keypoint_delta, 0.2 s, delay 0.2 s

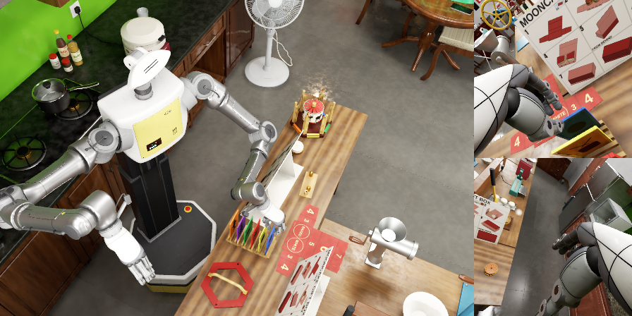R -286 1255 548, 0 100 0, 68 0 -73, 104, tips 9 -10 133, 25 112 135, 7 113 135, -11 113 131. L 172 1706 897, 0 100 0, -90 0 43, 14, tips 16 -35 134, 26 -66 135, 7 -66 135, -11 -43 72. Base. Camera 1898, 1 80 60, 100 -1 0

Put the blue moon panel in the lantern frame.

R500500500499500500499500500 L497517497497501502505501498t500500500i500500500m500500500r500500500 B500500500
